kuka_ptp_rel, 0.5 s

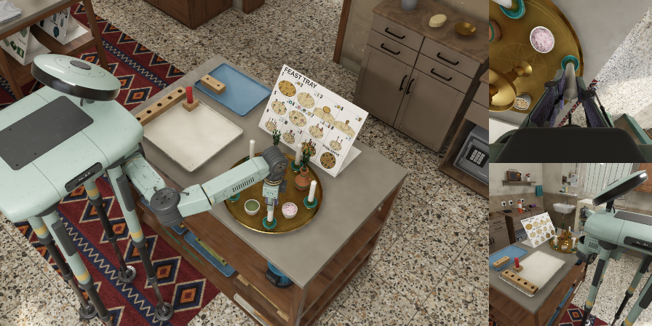R joints 109 102 -80 88 -78 100 -139, 464 -491 947, 0 0 -100, -87 -49 0, 18. Torso joints 621. Base. Camera -315 -1086 2377, 46 43 -78, 69 -73 1

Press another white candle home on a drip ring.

PTP_REL {A1 -0.11, A2 0.44, A3 0.43, A4 -0.41, A5 0.37, A6 0.51, A7 -0.12}
GRIP(9.9)
